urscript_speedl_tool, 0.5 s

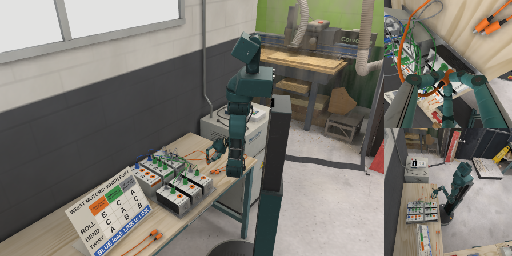R 87 1082 1547, -56 82 -5, 66 41 -63, 14, tips 0 -17 152, 9 5 149, -16 9 152. Base. Camera 1252, -1 48 88, 100 2 0

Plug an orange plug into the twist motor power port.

speedl(in_tool([-0.095, 0.048, 0.064, 0.19, -0.27, 0.35]), a=5)
rq_move(254)
set_thumb([0.000, 0.001, -0.001])
set_index([-0.002, -0.001, -0.002])
set_middle([0.002, -0.002, -0.002])
set_base([0.000, 0.000, 0.000])
